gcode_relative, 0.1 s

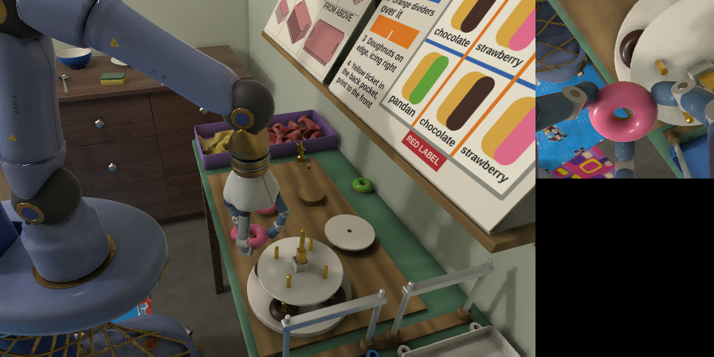R 441 -13 147, 1 2 -100, 78 -63 -1, 49, tips 0 -32 146, 28 16 146, -29 17 146. Base. Camera 515 -483 619, -8 80 -59, 99 10 0

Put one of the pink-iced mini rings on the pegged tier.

G91 G1 X13.9 Y-14.7 Z0.9 A-0.1 B0.2 C0.1 S33.9
